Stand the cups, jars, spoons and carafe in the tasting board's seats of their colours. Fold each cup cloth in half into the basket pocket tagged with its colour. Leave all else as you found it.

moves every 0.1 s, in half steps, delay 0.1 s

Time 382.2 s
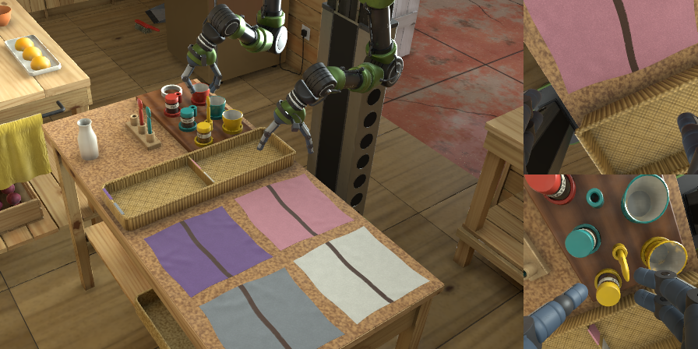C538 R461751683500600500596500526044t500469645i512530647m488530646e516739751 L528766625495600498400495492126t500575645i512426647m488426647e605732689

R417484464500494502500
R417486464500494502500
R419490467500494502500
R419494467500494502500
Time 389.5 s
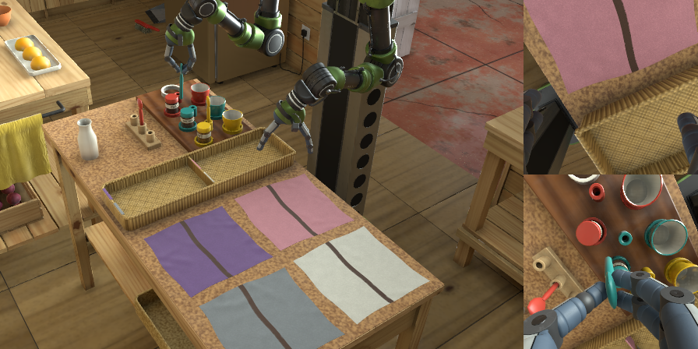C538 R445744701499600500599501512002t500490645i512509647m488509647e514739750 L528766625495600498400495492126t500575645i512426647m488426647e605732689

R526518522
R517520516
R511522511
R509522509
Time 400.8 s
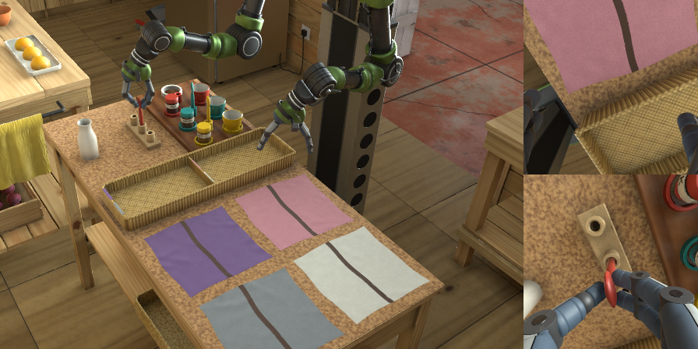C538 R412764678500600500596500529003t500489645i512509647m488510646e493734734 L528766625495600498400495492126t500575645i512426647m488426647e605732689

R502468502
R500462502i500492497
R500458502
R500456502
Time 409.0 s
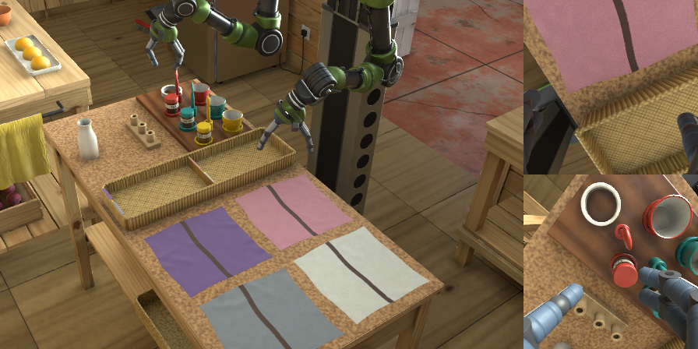C538 R427749717499600500599501488054t500464646i512535647m488535646e512739750 L528766625495600498400495492126t500575645i512426647m488426647e605732689

R424484403500488500500t500496500i500504500m500504500
R428488407500488500500
R432494410498490500500t500496500i500503500m500503500
R432498408498490502500
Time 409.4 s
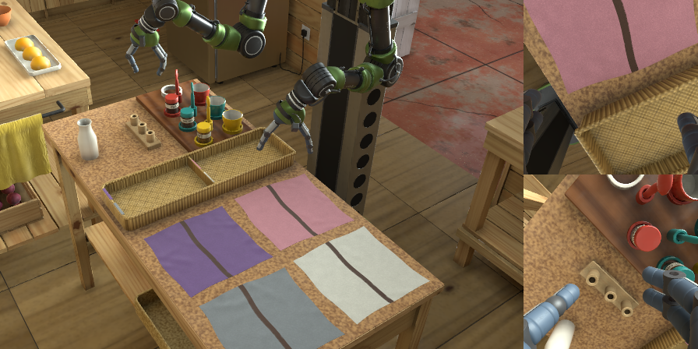C538 R415747702500600501600500495061t500460646i512539647m488539646e497736741 L527766625495600498400495492126t500575645i512426647m488426647e605732689

R430500403498490502500t500497500i500503500m500503500
R431502399500490502500
R433502400500490502500t500497500i500503500m500503500
R433506398498490502500
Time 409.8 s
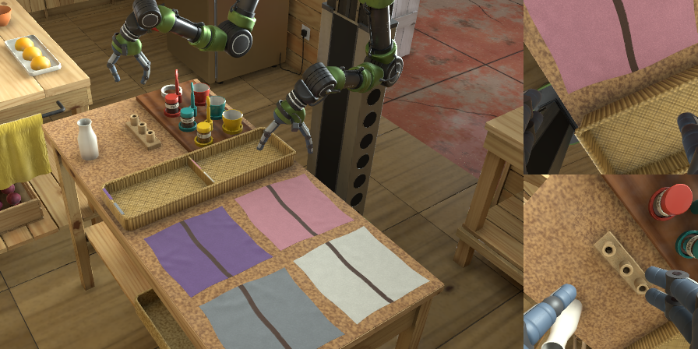C538 R403747687500600501600500500067t500457646i512541647m488541646e485731731 L528766625495600498400495492126t500575645i512426647m488426647e605732689

R431508397498492502500t500497500i500503500m500503500
R431510401498492500500
R434512408498492500500i500502500m500502500
R439512416
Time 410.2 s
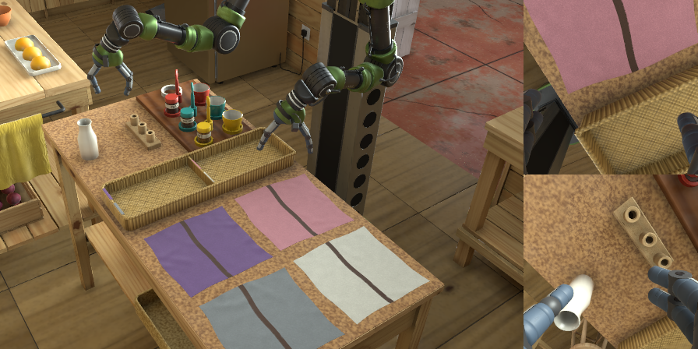C538 R392749670500600501600500505073t500454646i512544647m488544646e475723721 L528766625495600498400495492126t500575645i512426647m488426647e605732689

R445512425498494502500
R452512435
R459516446
R464520457
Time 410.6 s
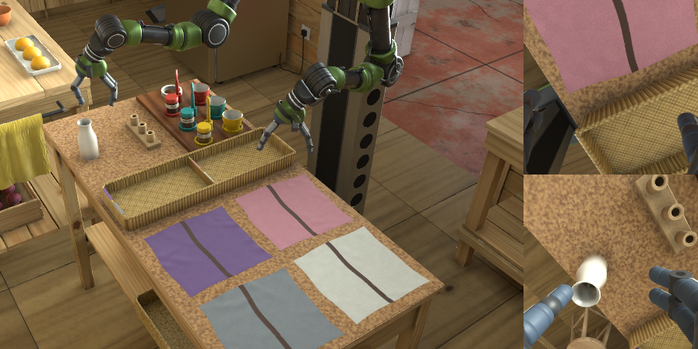C538 R382751658500600500600500508073t500454646i512545647m488545646e467714713 L528766625495600498400495492126t500575645i512426647m488426647e605732689

R469524463
R473530469
R476534474
R480536480
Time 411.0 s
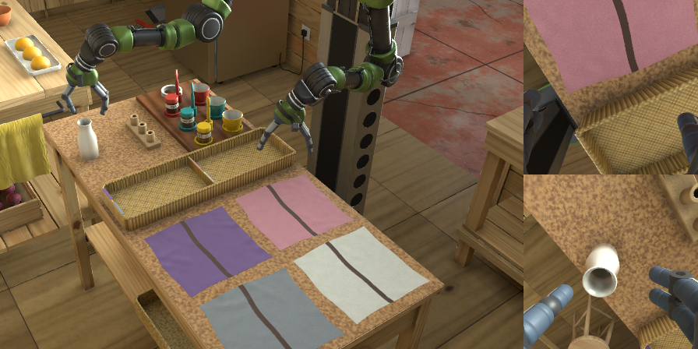C538 R377755652500600500600500508073t500454646i512545647m488545646e462707708 L528766625495600498400495492126t500575645i512426647m488426647e605732689

R485538485
R491536491
R496536496
R498536500
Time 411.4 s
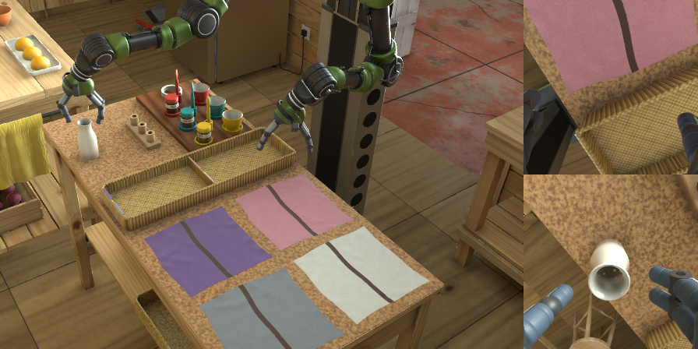C538 R374762650500600500600500508073t500454646i512545647m488545646e459703706 L528766625495600498400495492126t500575645i512426647m488426647e605732689

R500538500
R502534502
R502526502
R502516502
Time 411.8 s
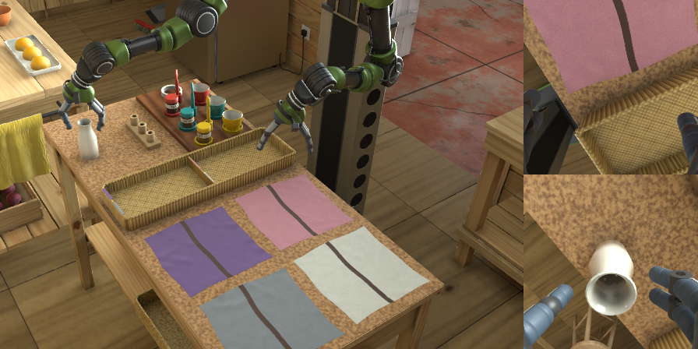C538 R374768649500600500600500508073t500454646i512545647m488545646e458702705 L528766625495600498400495492126t500575645i512426647m488426647e605732689

hold
hold
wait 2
Rt500505500i500495500m500495500
hold
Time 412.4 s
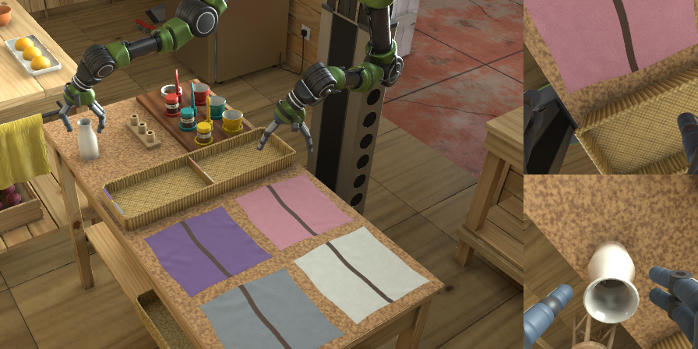C538 R374769649500600500600500508073t500454646i512545647m488545646e458701705 L528766625495600498400495492126t500575645i512426647m488426647e605732689

R500498502m500495500
Rt500505500i500495500m500495500
Rt500505500i500495500m500495500
R502498502t500503499i500498499m500498500
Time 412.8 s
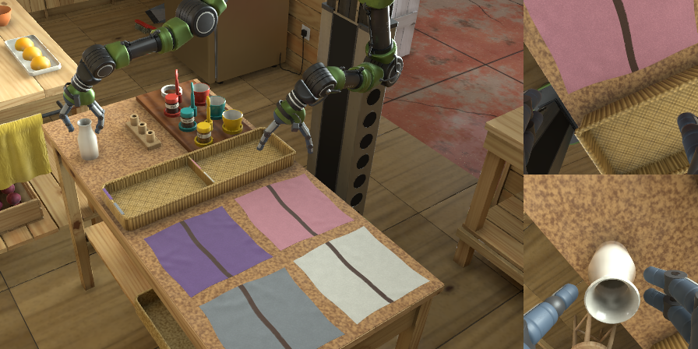C538 R374769649500600500600500508061t500460646i512539647m488539646e458701705 L528766625495600498400495492126t500575645i512426647m488426647e605732689

Rt500508498i500493499m500493499
Rt500503500i500498500m500498500
Rt500507500i500494500m500494500
Rt500504501m500496501
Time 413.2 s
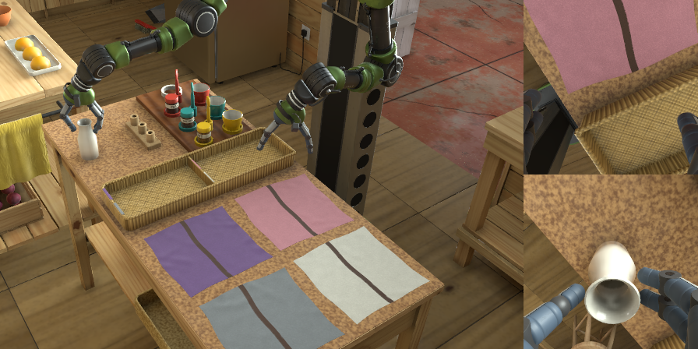C538 R374769649500600500600500508051t500466645i512534646m488534646e458701705 L528766625495600498400495492126t500575645i512426647m488426647e605732689

Rt500504500i500495500m500496500
Rt500504500i500495500m500495500
Rt500505500i500496500m500495500
Ri500496500
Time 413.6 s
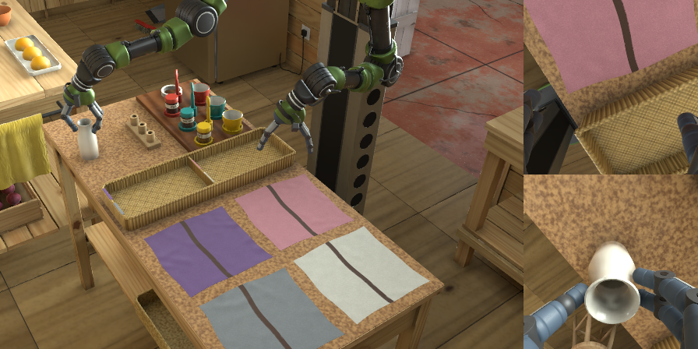C538 R374769649500600500600500508040t500471645i512528646m488529646e458701705 L528766625495600498400495492126t500575645i512426647m488426647e605732689

Rt500504500i500496500m500495500
Rt500504500i500496500m500495500
Rt500499500i500496500m500495500
Rt500499500i500501500m500495500
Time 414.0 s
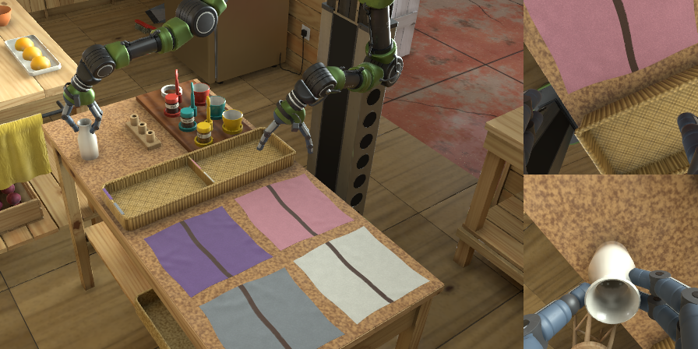C538 R374769649500600500600500508032t500475646i512525646m488523646e458701705 L528766625495600498400495492126t500575645i512426647m488426647e605732689

Rt500503500i500498500m500499500
Rt500511497i500494498m500496498
Rt500514496i500491498m500493498
Rt500512496
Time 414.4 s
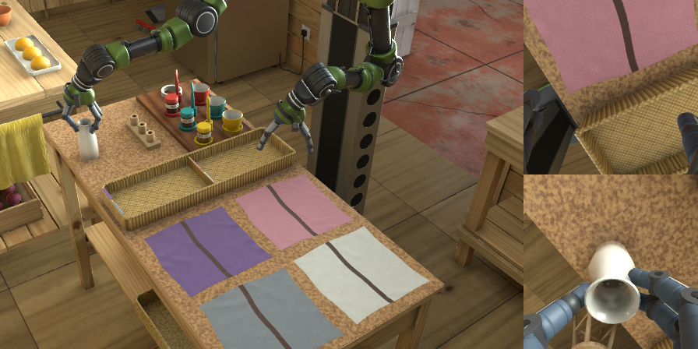C538 R374769649500600500600500508030t500476645i512525646m488522646e458701705 L528766625495600498400495492126t500575645i512426647m488426647e605732689

Ri500490498m500492498
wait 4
R502496502
Ri500490497m500491497
Rt500512496i500489497
hold
hold
R504484502
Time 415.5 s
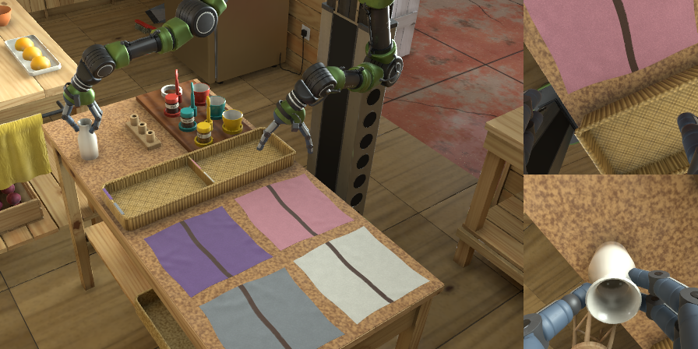C538 R374769650500600500600500508029t500477645i512525647m488522646e458701705 L528766625495600498400495492126t500575645i512426647m488426647e605732689

R504472504
R505460507
R505456509
R507454511
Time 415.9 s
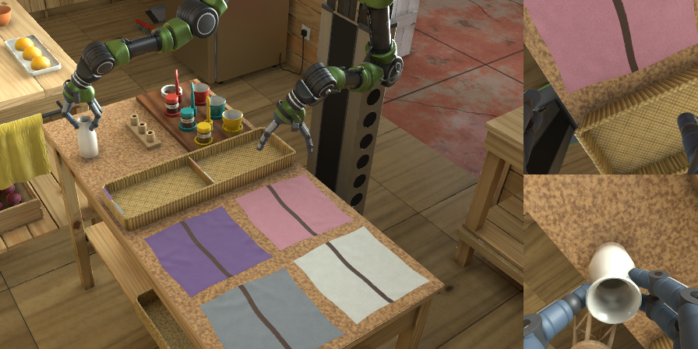C538 R374766650499600500600501508029t500477645i512525647m488522646e459703706 L527766625495600498400495492126t500575645i512426647m488426647e605732689

R505452510t500514495i500487496m500489496
R505456516t500515495i500486496m500488496
R504460526
R504464545502502500500
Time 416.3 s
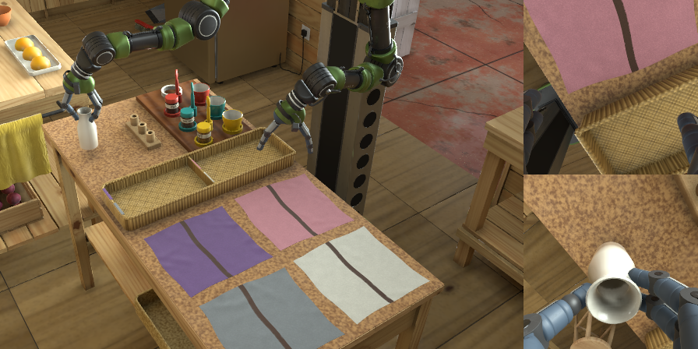C538 R375759651499600500600501508029t500477645i512525647m488522646e460705707 L528766625495600498400495492126t500575645i512426647m488426647e605732689

R503466560500504500500
R501468574500506500500
R500470586500508500500
R502472593500508500500
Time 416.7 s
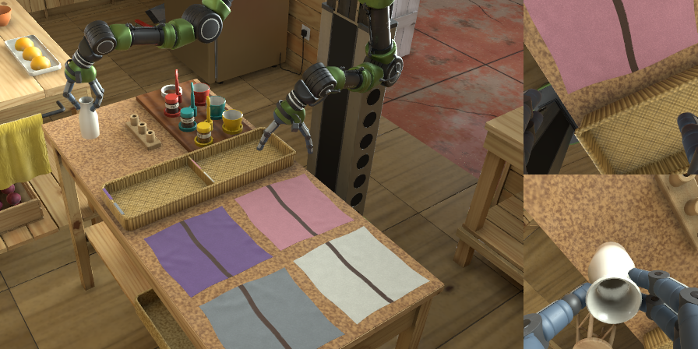C538 R375754659499600500600501506029t500477645i512525647m488522646e462710712 L528766625495600498400495492126t500575645i512426647m488426647e605732689

R506474595500508500500
R510480591500508500500
R514486588502508498500
R517492584502508498500
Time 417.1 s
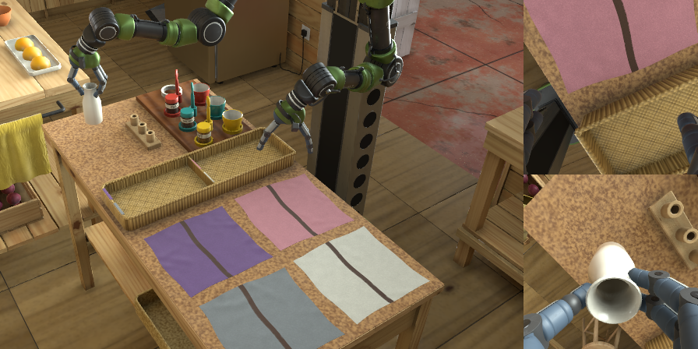C538 R375750674499600499600501502029t500477645i512525647m488522646e464716720 L527766625495600498400495492126t500575645i512426647m488426647e605732689

R519494582
R523496584500506500500
R526498587500508500500
R532496589500508500500
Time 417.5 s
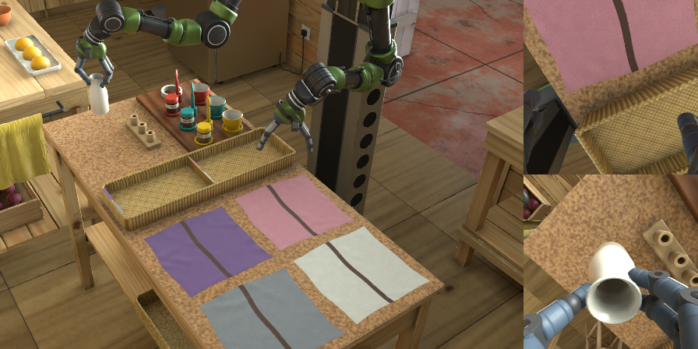C538 R378750687499600500600501498029t500477645i512525647m488522646e468721726 L527766625495600498400495492126t500575645i512426647m488426647e605732689

R534496591500508500500
R538496592500508500500
R542498590502508500500
R544498586502508500500
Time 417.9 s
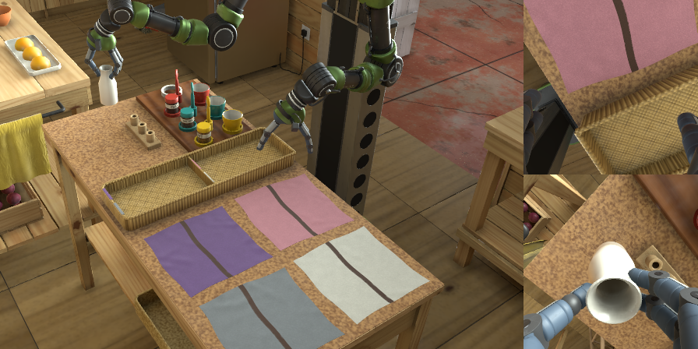C538 R383749701499600499600501494029t500477645i512525647m488522646e474727734 L527766625495600498400495492126t500575645i512426647m488426647e605732689

R547498583502508500500
R551498579500506498500
R555500575500506498500
R558500569
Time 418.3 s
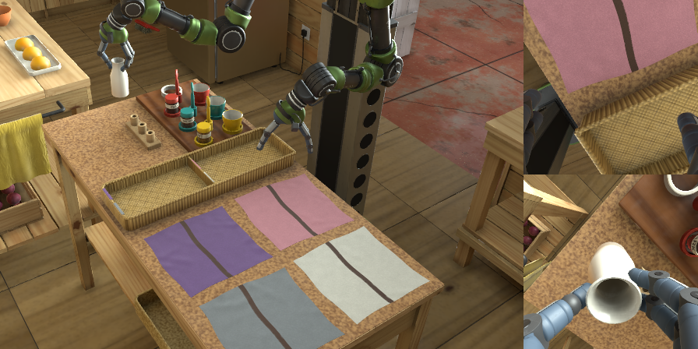C538 R390749715499600500599501489029t500477645i512525647m488522646e482731740 L527766625495600498400495492126t500575645i512426647m488426647e605732689

R563500564
R565500556
R570500552
R576500551
